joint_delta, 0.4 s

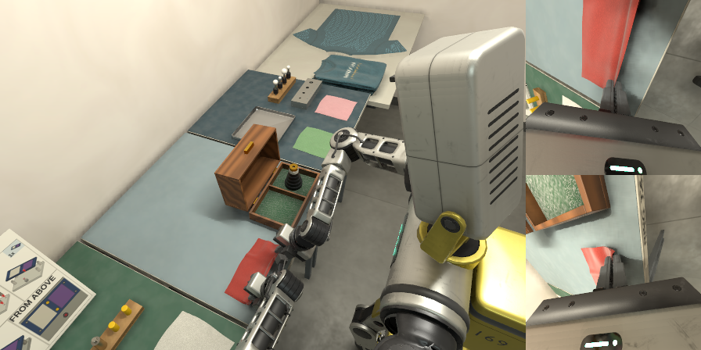R joints 69 26 -105 117 -149 83 11, 398 -53 21, 51 0 -86, -86 -1 -51, 3. L joints 66 39 -102 122 29 -80 5, 400 113 21, 50 0 -86, -86 0 -50, 2. Torso joints 468. Base. Camera 159 388 910, 36 -58 -73, -88 -47 -6

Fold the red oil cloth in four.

R492496491507475513519497 L489501491509467494516498
